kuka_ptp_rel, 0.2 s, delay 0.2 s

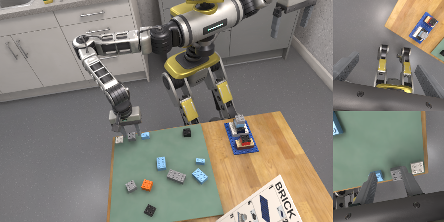R joints 80 117 -90 124 -91 80 31, 220 -481 91, 0 0 -100, -41 -91 -1, 46. L joints 131 30 -91 93 -53 106 -117, 369 105 386, 0 0 -100, -9 -100 0, 110. Torso joints 324. Base. Camera 851 -563 823, -65 25 -72, 48 87 -13

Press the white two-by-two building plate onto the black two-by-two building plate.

R: PTP_REL {A1 0.70, A2 2.95, A3 -3.14, A4 -1.73, A5 -0.69, A6 -2.00, A7 -4.75}
